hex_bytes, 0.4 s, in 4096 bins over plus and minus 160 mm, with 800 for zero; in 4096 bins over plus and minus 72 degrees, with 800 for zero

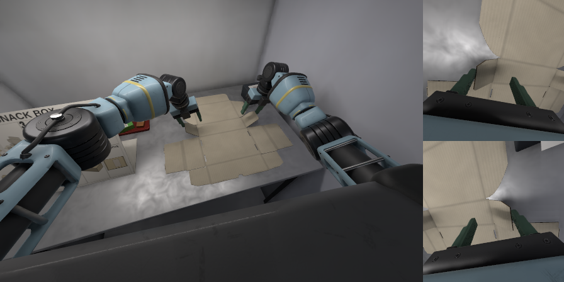R 195 474 547, -24 97 5, 94 22 27, 76. L -95 473 475, 19 97 16, 95 -22 22, 76. Base. Head -11 53. Camera 545, 0 80 60, 100 0 0

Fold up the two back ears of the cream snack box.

7D19639C87497FD8045127D369C9D28BB8047FE517800800800800800
